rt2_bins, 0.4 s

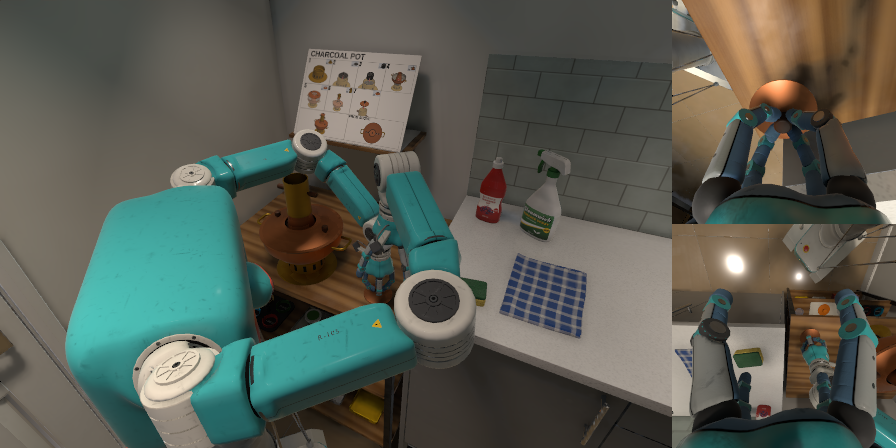R 418 -32 344, 0 0 -100, 0 100 0, 126, tips 0 -73 123, 72 0 123, 0 72 123, -72 0 123. L 466 168 72, -1 1 -100, 32 95 1, 12, tips 0 12 123, 14 0 123, 0 -13 123, -12 0 123. Base. Camera 162 -586 882, 20 79 -58, 96 -29 -6

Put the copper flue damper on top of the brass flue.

0 128 128 128 128 128 128 0 128 128 128 128 128 128 128 128 128 128 128 128 111 155 195 128 127 128 255 128 128 128 128 128 128 128 128 128 128 128 128 128 128 128
